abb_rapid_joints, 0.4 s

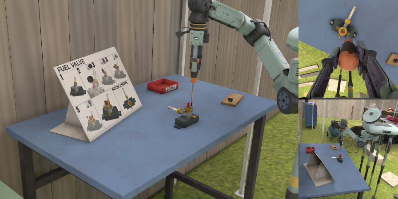R joints 27 121 -62 98 -53 109 49, 561 221 244, 0 0 -100, 59 -81 0, 32. Torso joints 585. Base. Camera -384 1311 631, 70 -63 -35, -66 -75 3
MoveAbsJ [27.2,121.2,-62.0,98.4,-52.9,108.8,49.4], vmax, fine, tool0;
g_MoveTo 31.9;
Set_torso [584.9];
Set_base [0.0,0.0,0.0];

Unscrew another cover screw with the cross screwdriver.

MoveAbsJ [27.4,121.3,-61.9,98.6,-52.8,108.6,95.2], vmax, fine, tool0;
g_MoveTo 0.0;
Set_base [-0.1,0.0,0.0];
